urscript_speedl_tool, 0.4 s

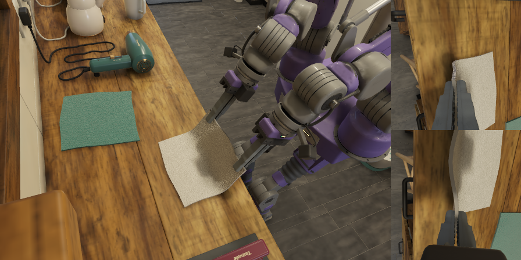R 102 521 468, -41 89 -17, -83 -45 -33, 3. L 162 522 329, -41 90 -17, -83 -45 -33, 3. Camera 1430, 9 77 63, 99 -11 0

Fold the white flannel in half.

speedl(in_tool([-0.001, 0.125, 0.037, 0.82, 0.00, 0.00]), a=5) # right
rq_move(255) # right
speedl(in_tool([-0.005, 0.125, 0.038, 0.81, 0.00, 0.00]), a=5) # left
rq_move(254) # left
